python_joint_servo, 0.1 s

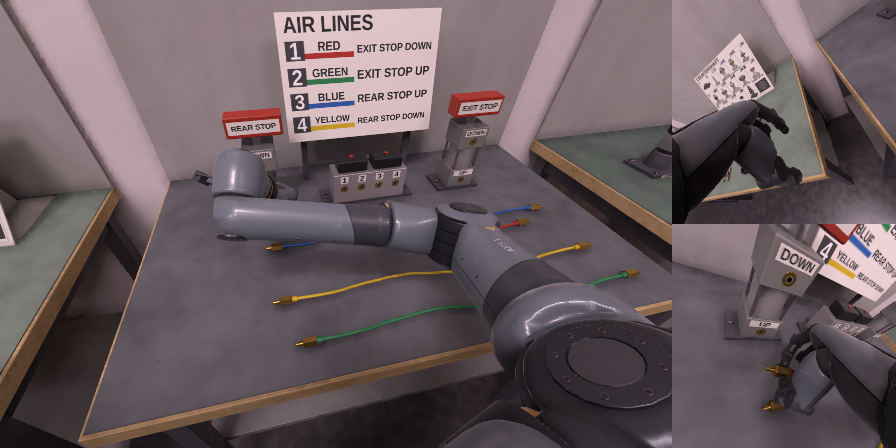R joints 55 42 -55 103 33 -107 113, 626 -149 52, 9 7 -99, 59 -81 -1, 4, tips 16 30 107, 25 57 109, 6 45 63, -14 43 57. L joints 44 141 -48 144 98 -33 38, 439 373 163, 0 0 -100, -100 -1 0, 38, tips 17 -9 123, 27 -84 125, 6 -44 75, -13 -40 67. Torso joints 580. Base. Head -28 42. Camera 124 -39 491, 66 -35 -67, -47 -88 0
right.servo_j([0.964, 0.741, -0.963, 1.804, 0.576, -1.873, 1.969])
right.gripper.move(0.004)
right.move_thumb(0.016, 0.030, 0.107)
right.move_index(0.025, 0.057, 0.109)
right.move_middle(0.006, 0.045, 0.063)
right.move_ring(-0.014, 0.043, 0.057)
left.servo_j([0.773, 2.455, -0.835, 2.511, 1.716, -0.567, 0.658])
left.gripper.move(0.038)
left.move_thumb(0.017, -0.009, 0.123)
left.move_index(0.027, -0.084, 0.125)
left.move_middle(0.006, -0.044, 0.075)
left.move_ring(-0.013, -0.040, 0.067)
torso.move(0.580)
base.move(0.000, 0.000, 0.000)
head.move(-0.489, 0.732)

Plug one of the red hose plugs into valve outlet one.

right.servo_j([0.954, 0.761, -0.940, 1.823, 0.612, -1.938, 2.037])
right.gripper.move(0.000)
right.move_thumb(0.018, 0.038, 0.104)
right.move_index(0.025, 0.052, 0.106)
right.move_ring(-0.013, 0.042, 0.057)
left.servo_j([0.774, 2.455, -0.834, 2.511, 1.716, -0.568, 0.658])
left.move_ring(-0.013, -0.040, 0.066)
head.move(-0.487, 0.733)
